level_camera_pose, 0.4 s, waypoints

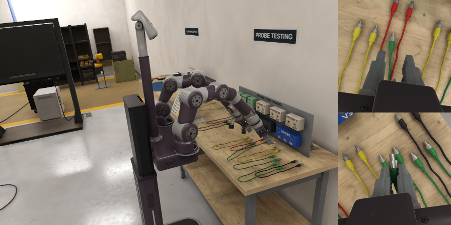R 516 735 1305, 54 84 -7, -13 0 -99, 13. L 442 733 1487, 49 84 23, 42 1 -91, 28. Base. Camera 867, -4 35 93, 99 10 0
R629684576554584493487500401013 L611683622549584523542501409028 B500500500

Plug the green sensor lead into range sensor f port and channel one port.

R629684576555584493487500401000 L606692620550584523542500409028
